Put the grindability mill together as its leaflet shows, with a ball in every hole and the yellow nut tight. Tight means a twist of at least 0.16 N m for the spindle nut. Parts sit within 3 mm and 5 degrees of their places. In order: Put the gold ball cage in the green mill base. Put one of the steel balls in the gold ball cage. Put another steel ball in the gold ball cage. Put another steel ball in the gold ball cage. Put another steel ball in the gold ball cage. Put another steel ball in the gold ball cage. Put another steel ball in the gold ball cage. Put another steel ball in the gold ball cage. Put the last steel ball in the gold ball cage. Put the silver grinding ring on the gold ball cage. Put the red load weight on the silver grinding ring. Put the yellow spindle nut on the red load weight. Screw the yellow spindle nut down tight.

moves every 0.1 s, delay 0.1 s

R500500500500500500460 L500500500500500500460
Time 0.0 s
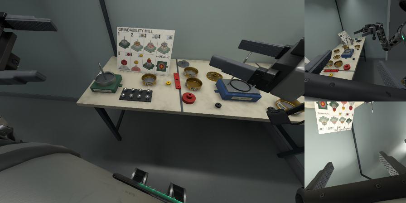C549 R542526308441507581419504441110e598584236 L450521300599507514510539408110e399584266

R504505501499500500460 L500504505499498501460
R510513502497501499460 L499510513496496503460
R518523502496502498500 L498518522493493505475
R525532502494502497460 L497524530491490506500
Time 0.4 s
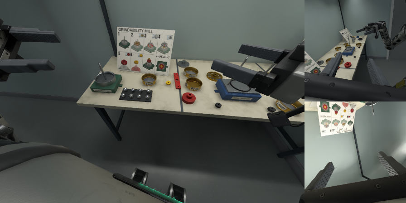C549 R546531308442511581419503442077e599586230 L450525305597512519514534407046e398584264

R529540500493502497473 L497528535490488507500
R531544498492503497500 L496531537489487508500
R529546493492503497500 L496532537489487509500
R527547488491503496500e493504457 L496531538489487509500
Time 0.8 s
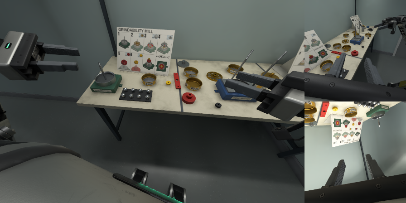C549 R559550307446523581417500445050e599588212 L449538321590527533528522406046e396583261

R524547483491503496500e490503458 L495531538489486508500
R521547479491503496500 L495531537489486508500
R520547478490503496500 L495531537489486508500
R521547480490503496500 L495531537489487509500
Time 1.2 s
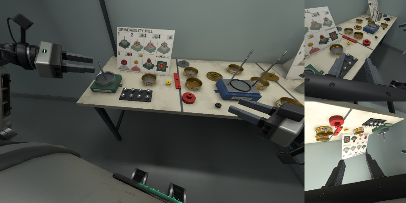C549 R569571298452537579414498449050e595588193 L447552337578544544544510411046e392578262

R522548482490503496500 L494531537489487509500
R523549483490504496500 L494531537489486508500
R522549483490504496500 L494529535489487508500
R520549482490503496500 L495526532490488507500
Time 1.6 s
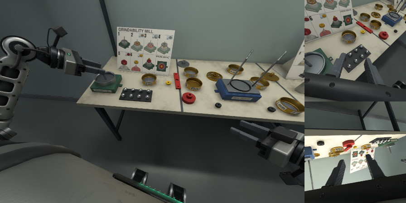C549 R579592290458551575411495454050e590586181 L445566353563561548559502419046e387569269

R518549480490503496500 L496520525493490506500
R516549478491503496500 L497514517495493504500
R513549476490503496500e486498485 L498507510497496502500
R511549475490504496500e486498486
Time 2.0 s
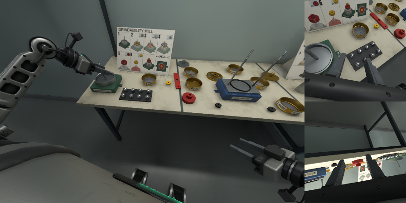C549 R586614281465563569409494459050e585584174 L443573361554569548567500426046e385563274

R509548473490504495500e488497486
R507547471490503496500e488497487
R504547470490503496500
R501546469490503496500
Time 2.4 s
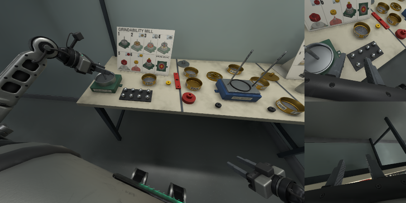C549 R589635268472575560407494464050e579583168 L443573361553569549568500426046e385562274

R499545468491503496500
R498544467491503496500
R496544466490504496500
R495543465491503496500
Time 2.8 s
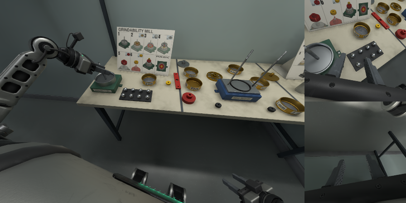C549 R588654254479584550405495470050e573582164 L443573361553569549568500426046e385562274

R494542464491503496500
R494542465491503496500
R494542465491503496500e482505500
R494542465491503496500e482507503
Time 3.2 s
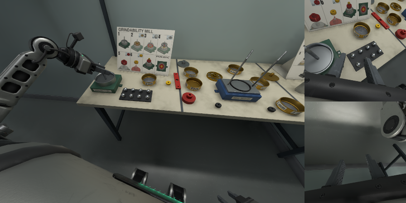C549 R585673238486591539403497474050e566583163 L443573361553569549568500426046e385562274

R494542465491503496500
R494542465491504497500
R494539467491503497500
R495534471492502497500
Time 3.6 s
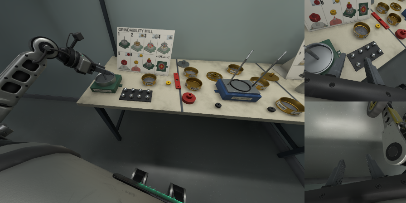C549 R582691223493596527402498479050e560587165 L443573361553569549568500426046e385562274

R496527477494502497500
R498518484496502498500
R499510491497501499500
hold
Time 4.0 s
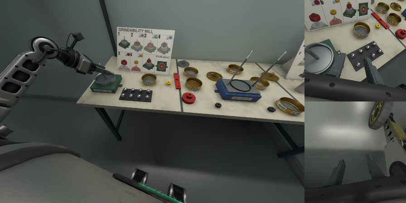C549 R581700216496598521402500482050e558589168 L443573361553569549568500426046e385562274

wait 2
R500500500
B501500499
B509500492
B522500481
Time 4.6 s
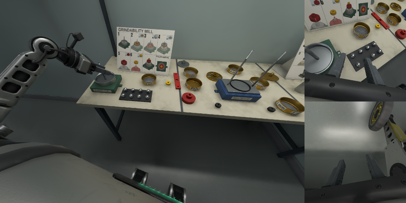C549 R581700216496598521402500482050e558589169 L443572361553569549568500426046e385563275

B536499468
L502502502 B547498458
R500500500 B555497451
L501500501 B559497448
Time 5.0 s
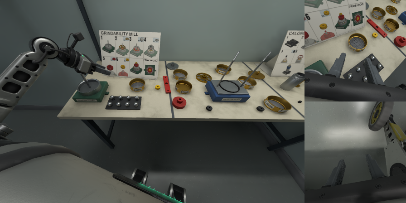C549 R581700216496598521402500482050e558589168 L444573361553569549568500426046e385562275

B559498448
B554498452
B546498459
B535498468
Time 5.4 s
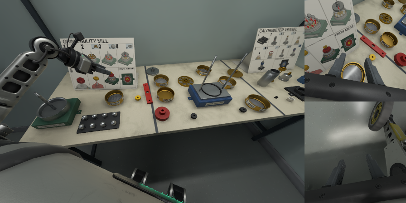C550 R581700215496598520402500482050e558589168 L444573361553569548568500426046e385562274

B522499480
B508500491
R500500500 L498499498 B500500491
B498500479
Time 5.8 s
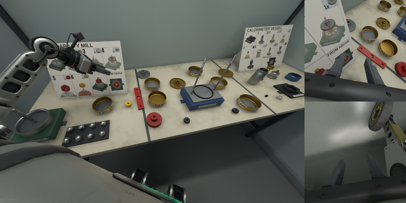C549 R581700216496598520402500482050e558589168 L443573361553569549568500426046e385562274

L501500500 B499500463
B500500449
R500500499 L501500501 B501500439
B501500432
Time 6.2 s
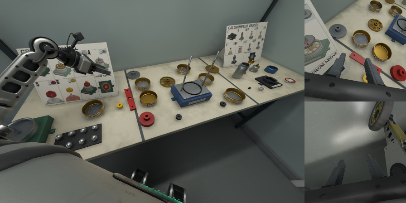C549 R581700216496598520402500482050e558589168 L444573361553569549567500426046e385562275

B500500429
B500500430
B500500434
B500501440
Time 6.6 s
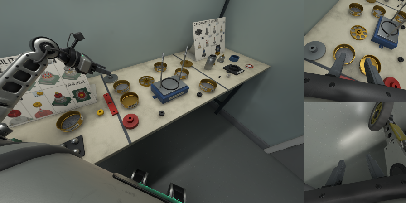C549 R581700215496598520402500482050e558589168 L444573361553569549568500426046e385562275

B500501450
B500500462
B500499477
R500500501 L499499499 B500500491
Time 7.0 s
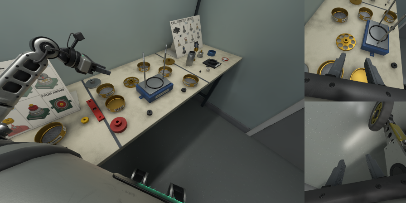C550 R581700215496598520402500482050e558589168 L444573361553569549568500426046e385562274

hold
hold
hold
L501501501
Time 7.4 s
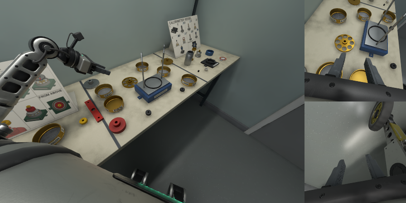C549 R581700216496598520402500482050e558589168 L443573361553569549568500426046e385562274

L503506507500499500500
L506512515500498500500
L510519523500498500500
L513524530500497500500
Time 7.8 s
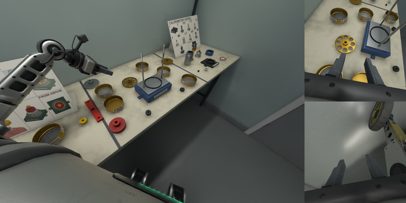C549 R581700216496598520402500482050e558589168 L446578367552569549569499428046e386562278

L515527534500496500500e521515524
L517529536500496500500
L518530536500496500500
L517530535501496500500
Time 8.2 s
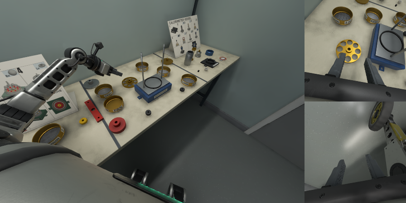C549 R581700216496598520402500482050e558589168 L453590382550570552573499432046e398569290

L515529529501496500500
L513527523
L510521515
L507515509
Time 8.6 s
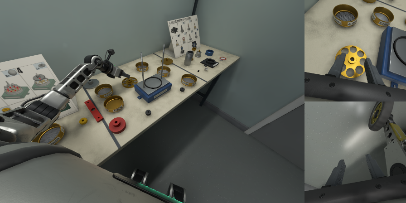C550 R581700216496598520402500482050e558589168 L459602393548569554575499434046e408573296

L503508504
hold
hold
hold
L501508502
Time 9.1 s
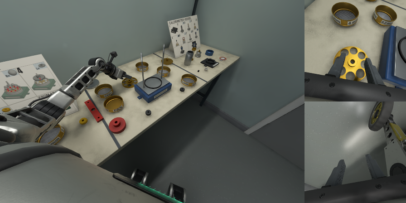C549 R581700216496598520402500482050e558589168 L460604394548569554575500434046e409574296

L503517504
L504519505
L502516504
L501513502
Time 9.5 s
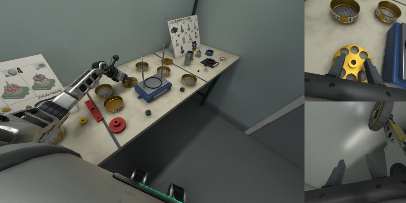C549 R581700216496598520402500482050e558589168 L461611395548569554575499434046e413576297

L500511500
hold
L500502500
hold
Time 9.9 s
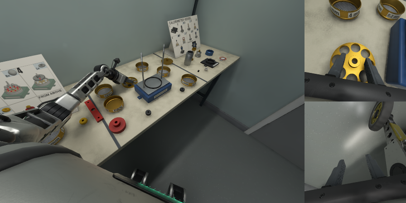C549 R581700216496598520402500482050e558589168 L461614396548569554575500434046e413577297

L500500500500500500460
L500500500500500500460
L500500500500500500472
hold
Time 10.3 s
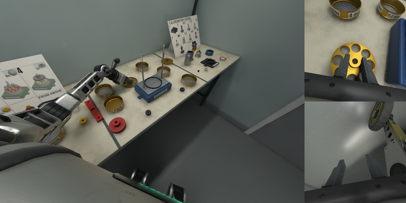C549 R581700216496598520402500482050e558589168 L461614396548569554575500434027e413577297

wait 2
L500489500
L499476500
L495462499500499500500e491491502
L488455496500498500500e487488500
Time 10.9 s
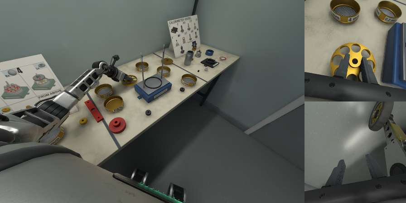C550 R581700216496598520402500482050e558589168 L460605395547570554576499435027e411574297

L476457492500496500500
L466462488500493500500
L462465484500492500500
L464464481501492500500
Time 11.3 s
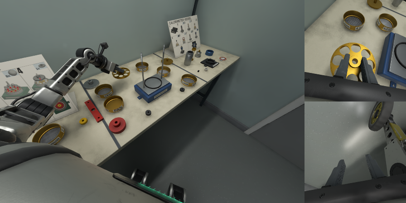C550 R581700216496598520402500482050e558589168 L447588390542570558581500442027e400568293

L473462475501491500500
L485461469500491500500
L498463465500491500500e480484482
L508466463500492500500
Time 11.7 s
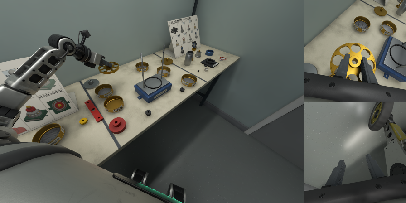C549 R581700216496598520402500482050e558589168 L440572378533570564589500454027e388559284

L513470465500493499500
L513474470500494499500
L510481478500495500500
L507487485500497500500
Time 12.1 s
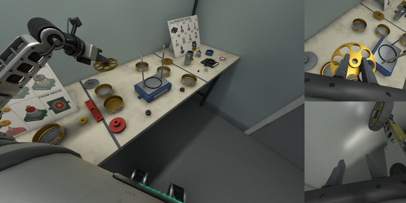C549 R581700216496598520402500482050e558589168 L445561365527569567593500462027e385555282

hold
L501498498
hold
L500499500500500500500
hold
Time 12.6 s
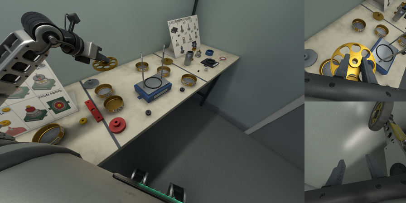C550 R581700216496598520402500482050e558589168 L445559363527569567593500463027e385554282

hold
B499500501
B491500507
B476500516
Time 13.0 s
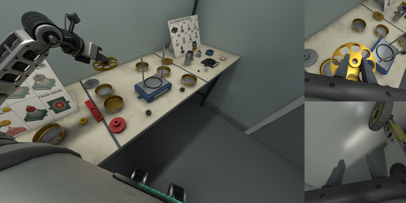C550 R581700215496598520402500482050e558589168 L445559363527570566593500463027e384554281

B461499526
L498497496 B452499533
R500500500 B450498534
B456499530
